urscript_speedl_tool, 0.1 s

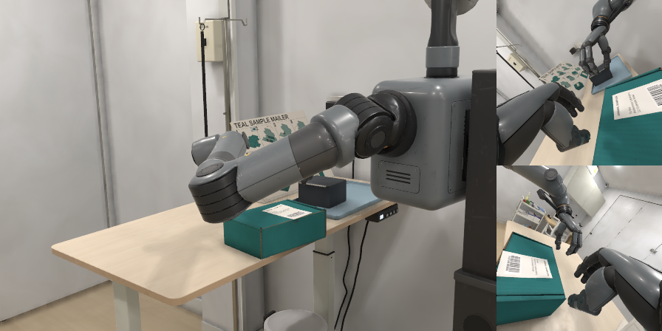R 127 362 1530, -38 92 -6, -92 -38 -8, 34, tips 17 21 123, 26 73 125, 6 71 125, -15 72 121. L -28 382 1443, 14 93 34, -31 36 -88, 36, tips 16 -20 122, 26 -74 125, 6 -73 125, -15 -69 121. Base. Camera 1392, -1 21 98, 100 3 0

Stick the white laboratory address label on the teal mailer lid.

speedl(in_tool([0.107, -0.059, 0.063, -0.50, 0.19, -0.48]), a=5) # right
rq_move(158) # right
set_thumb([0.000, 0.000, 0.000]) # right
set_index([0.000, 0.000, 0.000]) # right
set_middle([0.000, 0.000, 0.000]) # right
set_ring([0.000, 0.000, 0.000]) # right
speedl(in_tool([0.016, 0.218, -0.102, 0.47, 0.13, 0.27]), a=5) # left
rq_move(155) # left
set_thumb([0.000, 0.000, 0.000]) # left
set_index([0.000, 0.000, 0.000]) # left
set_middle([0.000, 0.000, 0.000]) # left
set_ring([0.000, 0.000, 0.000]) # left
set_base([0.000, 0.000, 0.00])
